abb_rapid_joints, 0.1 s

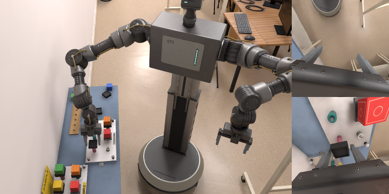R joints 60 52 -92 91 -45 -20 91, 523 -358 89, 27 14 -95, -46 89 0, 62. L joints 121 48 -125 117 -71 13 155, 465 351 371, 0 0 -100, 0 100 0, 110. Torso joints 929. Base. Camera 1271 253 1359, -67 -26 -70, -38 93 2
T_ROB_R: MoveAbsJ [60.1,52.2,-92.1,91.1,-45.4,-19.8,91.2], vmax, fine, tool0;
T_ROB_R: g_MoveTo 62.2;
T_ROB_L: MoveAbsJ [121.4,47.7,-125.2,117.0,-70.9,13.4,155.2], vmax, fine, tool0;
T_ROB_L: g_MoveTo 110.0;
Set_torso [929.0];
Set_base [0.0,0.0,0.0];

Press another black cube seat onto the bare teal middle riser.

T_ROB_R: MoveAbsJ [60.5,52.6,-91.9,91.9,-46.1,-19.9,91.7], vmax, fine, tool0;
T_ROB_L: MoveAbsJ [121.4,47.6,-125.2,117.0,-70.9,13.4,155.2], vmax, fine, tool0;
Set_base [-0.1,-0.1,0.0];
